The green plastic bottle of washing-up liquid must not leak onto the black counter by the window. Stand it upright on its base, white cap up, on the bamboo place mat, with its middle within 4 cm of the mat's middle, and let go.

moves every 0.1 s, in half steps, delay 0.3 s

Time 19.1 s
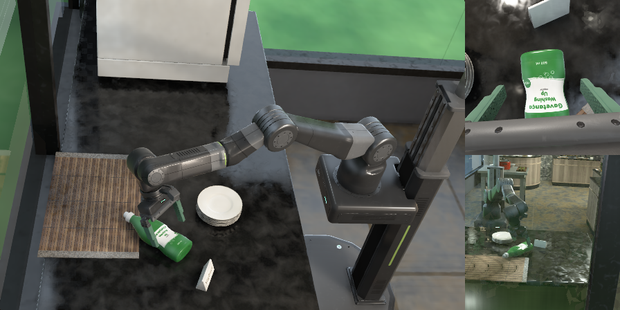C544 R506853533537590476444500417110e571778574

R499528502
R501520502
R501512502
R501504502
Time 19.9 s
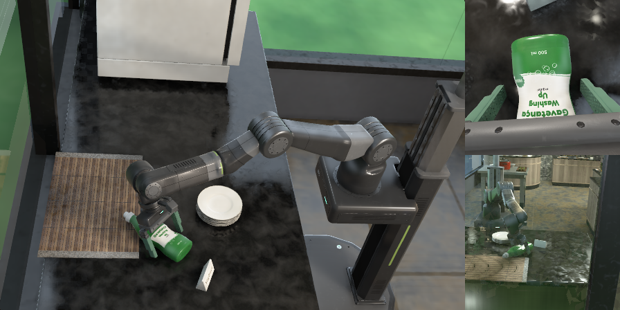C544 R505864533537590476444500417110e569784573

R501498502500500500460
hold
R501498502500500500460
R504498501500500500460
R504498501499500502490
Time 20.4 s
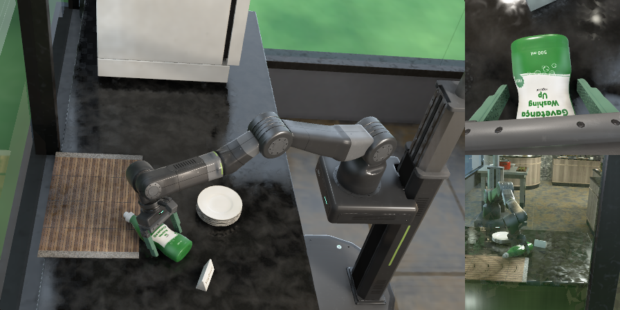C544 R505864533537590476444500417100e569784573

R502498501499500502490
R502498501500500500490
hold
hold
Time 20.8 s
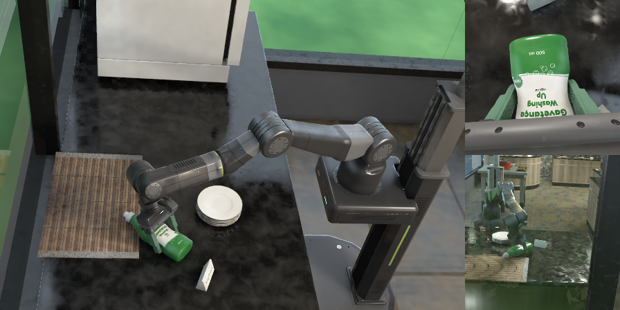C544 R505864533536590476444500417072e570783573

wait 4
R504494501
R504490501
R501484502
R501478502
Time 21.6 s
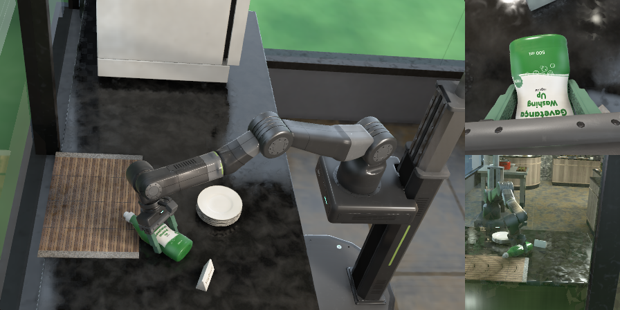C544 R505864533536590476444500417072e569784573

R499472504
R499466504501500502500
R495462505503500505500
R492460506502498507500
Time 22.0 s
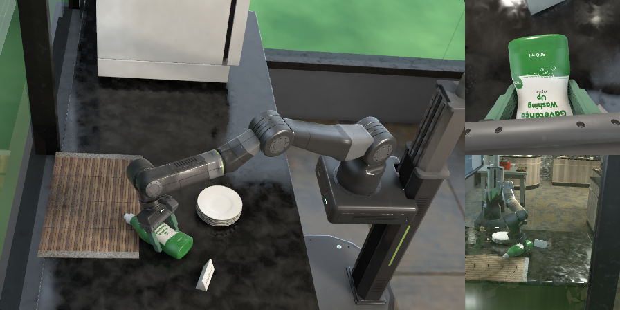C544 R505861533536590476444500417072e570782573

R489462509504498509500
R484462512507500512500
R481462515508500515500
R480462519508498517500
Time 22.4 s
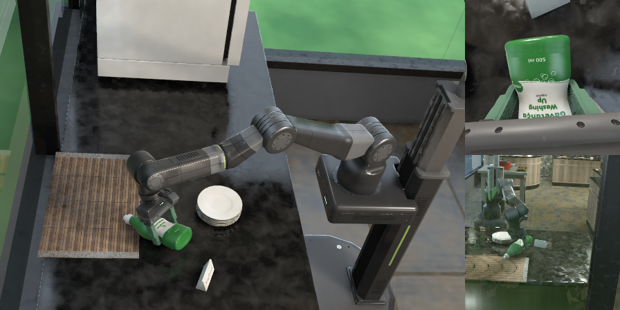C544 R504855533534591477445500417072e571779574

R478466521510498517500
R474466520511498520500
R470470518512498522500
R469474522512498524500
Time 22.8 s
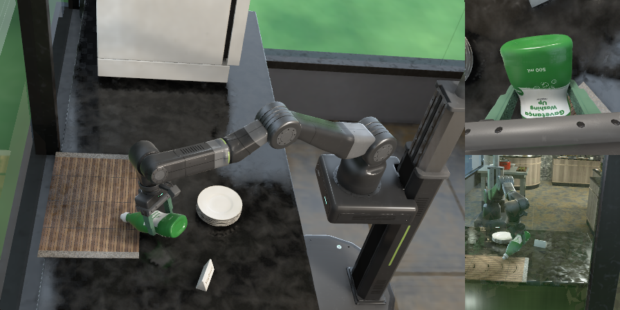C544 R499847537523596484446499416071e573775574

R466478524514498525500
R466482526513496527500
R463488527515496527500
R463492527515498527500
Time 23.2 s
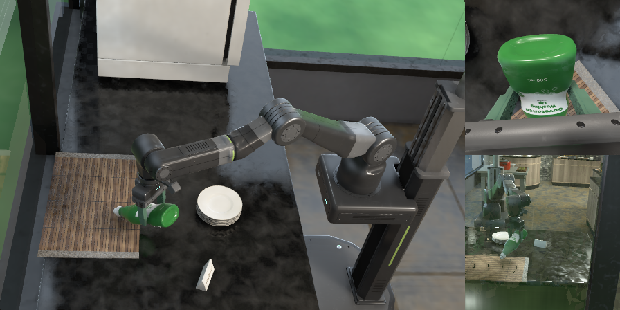C544 R492842541506600493447498415072e575771573

R461494526517498530500
R461494528517498530500
R459492528515498529500
R457492527515498529500
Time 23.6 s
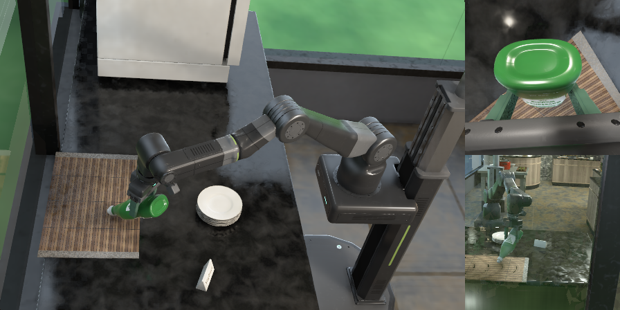C544 R483840546486599504449497414071e577768573

R459492528517496530500
R459492528517496530490
R461490528517498530490
R463492529515498529490
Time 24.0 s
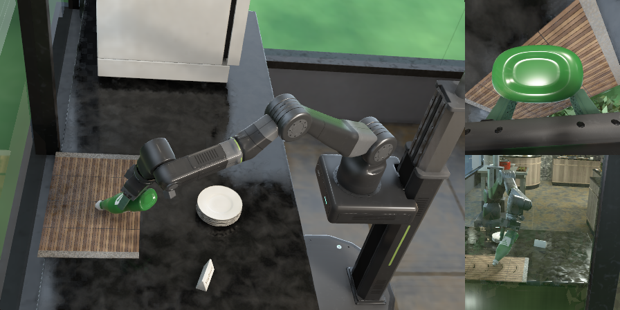C544 R473840552465592516452497412069e579766573

R463492529515498529490
R463492529515498527490
R463498527514498525460
R470504518511498520460
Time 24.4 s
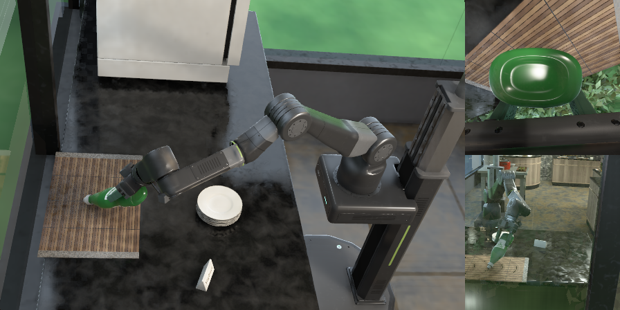C544 R464839557446580525454497411063e579766573

R487502509506498510466
hold
R503496503499500502500
hold
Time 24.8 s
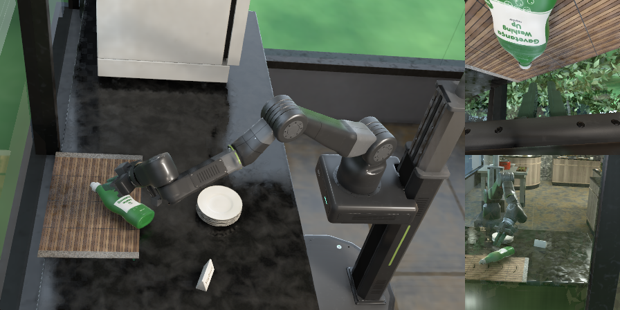C544 R457839562434568531456499410004e576769574

hold
hold
R503500503499500498540
R505502504497502495540
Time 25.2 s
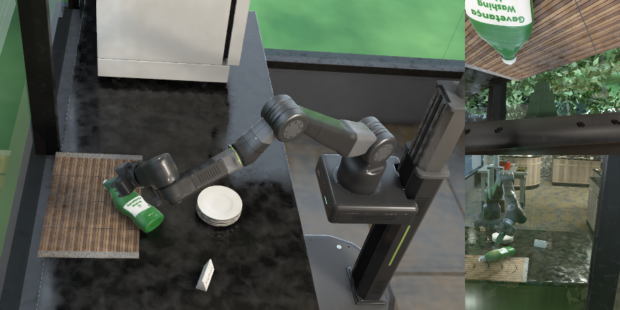C544 R457838562433568531456498410000e577768574

R509502505494504492540
R513504504493504488540
R517506505490504485540
R519510505488506482540
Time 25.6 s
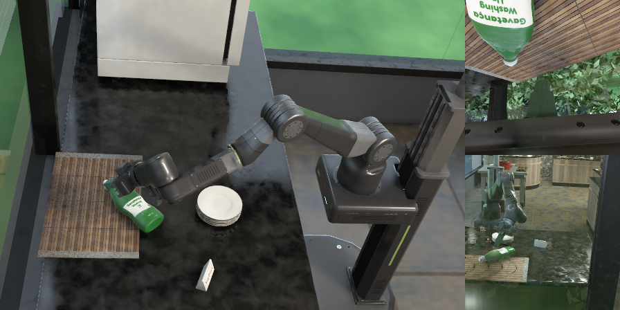C544 R458839562435570531455498411000e576769574

R521510508488506478540
R522512510486506475540
R524512511484508475524
R525514507484508475500
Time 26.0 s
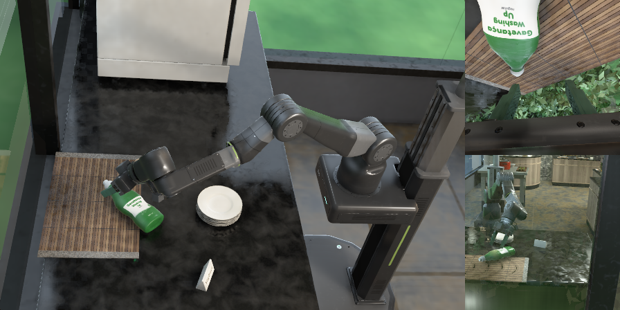C544 R461841563446579527452497413076e576768575

R525514507483508472500
R525512507483508472500
R525510507484508475500
R524510505486506475500
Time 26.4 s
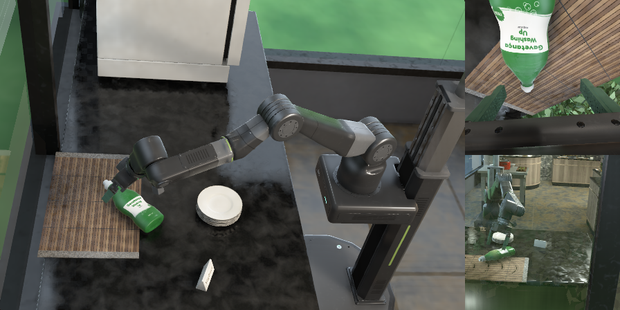C544 R466844564463591520446497416110e574770577

R521510508488506478500
R519508507487506480500
R519506505488506482500
R517504505492504485500
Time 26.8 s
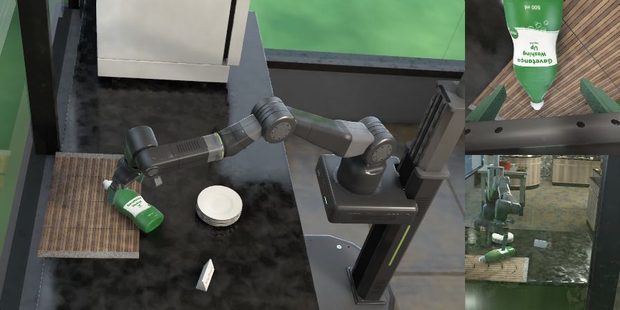C544 R470847565482598510441498419110e570775579

R511502505494504490500
R507502504495502495500
hold
hold
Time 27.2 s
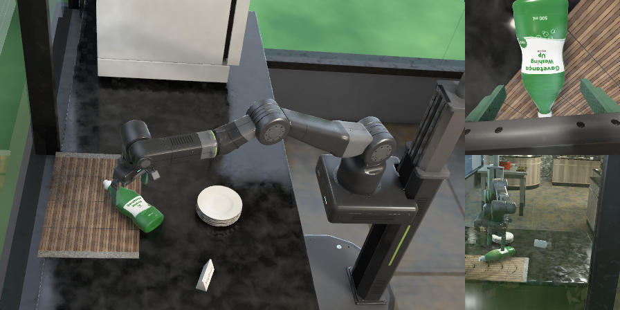C544 R474849566495600504438500421110e567779582

hold
R504502501501500498500
R504506501499502498500
R502512501
R502518501498502499500
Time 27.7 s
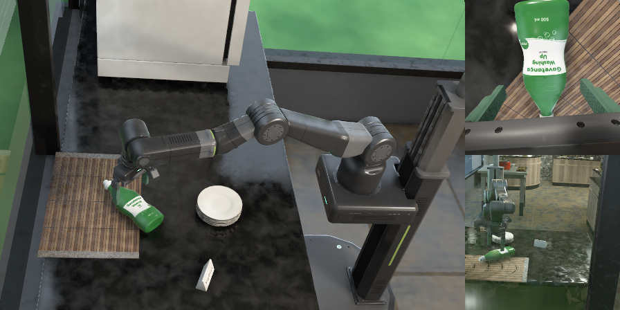C544 R474849566496600502438499422110e567780583

R503524497497502497500
R503528497497502495500
R501530498497502495500
R501528496497504497500
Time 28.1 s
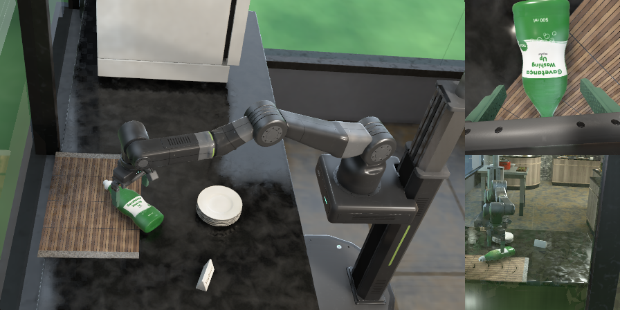C544 R474852566498600501437500423110e566782582

R503528497497504497500
R502526499497502497500
R502524501497502497500
R502520499
